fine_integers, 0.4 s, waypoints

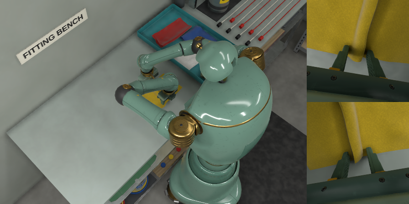R 523 -4 775, -15 0 -99, 3 100 0, 38. L 399 0 775, 9 -1 -100, -3 -100 0, 39. Base. Camera -161 704 2330, 34 -36 -87, -72 -69 1
52313,-379,77454,-396,-29861,13,3754,39915,35,77472,31327,-439,1477,3916,0,0,0

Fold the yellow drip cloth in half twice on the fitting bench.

52359,-432,77103,-375,-29836,-3,3758,39883,125,77217,31359,-450,1479,5002,-2,15,1
